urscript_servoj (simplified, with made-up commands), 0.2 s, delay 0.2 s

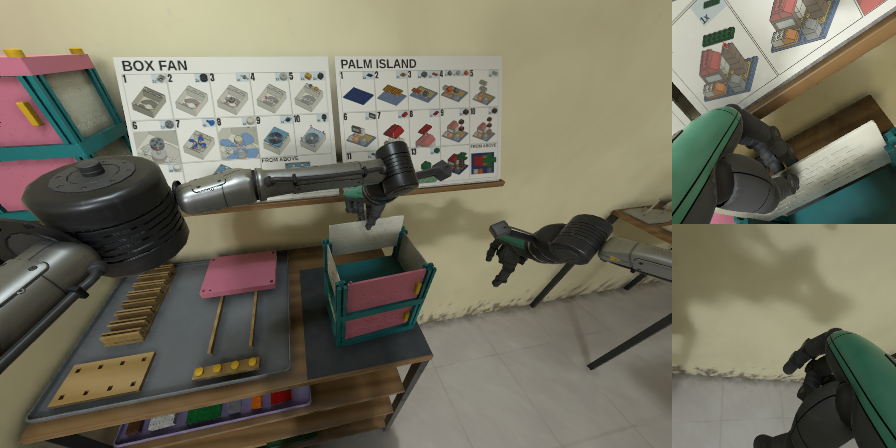R joints 90 94 -104 115 -128 49 -119, 439 -436 992, 3 6 -100, 92 -39 0, 44, tips 15 6 125, 15 87 125, 6 43 75, -10 40 66, -21 39 60. L joints 95 -2 -93 76 53 -86 90, 525 -132 1092, 6 -1 -100, -98 -17 -5, 0, tips 15 -41 124, 24 -55 125, 7 -56 124, -10 -43 56, -22 -42 51. Torso joints 355. Base. Head -6 36. Camera 101 -10 1426, 79 -9 -61, -11 -99 0
right: servoj([1.5684, 1.6400, -1.8176, 2.0146, -2.2291, 0.8638, -2.0702])
right: rq_move(139)
right: set_thumb([0.015, 0.006, 0.125])
right: set_index([0.015, 0.087, 0.125])
right: set_middle([0.006, 0.043, 0.075])
right: set_ring([-0.010, 0.040, 0.066])
right: set_little([-0.021, 0.039, 0.060])
left: servoj([1.6516, -0.0338, -1.6219, 1.3238, 0.9303, -1.4952, 1.5779])
left: rq_move(255)
left: set_thumb([0.015, -0.041, 0.124])
left: set_index([0.024, -0.055, 0.125])
left: set_middle([0.007, -0.056, 0.124])
left: set_ring([-0.010, -0.043, 0.056])
left: set_little([-0.022, -0.042, 0.051])
set_torso([0.355])
set_base([0.000, 0.000, 0.0000])
set_head([-0.1063, 0.6285])

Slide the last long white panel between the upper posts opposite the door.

right: rq_move(138)
right: set_ring([-0.010, 0.041, 0.066])
left: servoj([1.6425, -0.0353, -1.6275, 1.3224, 0.9219, -1.4896, 1.5825])
left: set_thumb([0.016, -0.052, 0.120])
left: set_index([0.023, -0.050, 0.123])
left: set_middle([0.006, -0.052, 0.123])
left: set_ring([-0.010, -0.043, 0.055])
left: set_little([-0.021, -0.042, 0.051])
set_base([0.000, 0.000, -0.0001])
